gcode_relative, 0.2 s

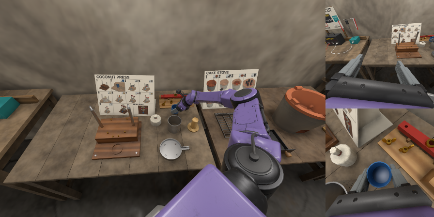R 568 -518 67, 54 24 -81, 41 -91 0, 58. L 346 428 397, 85 -42 -32, -51 -81 -29, 94. Base. Head -38 47. Camera 113 -49 776, 53 -42 -74, -62 -79 0

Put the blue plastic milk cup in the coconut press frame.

T1 G91 G1 X-0.7 Y7.2 Z10.7 A0.0 B0.0 C-1.0 S47.8
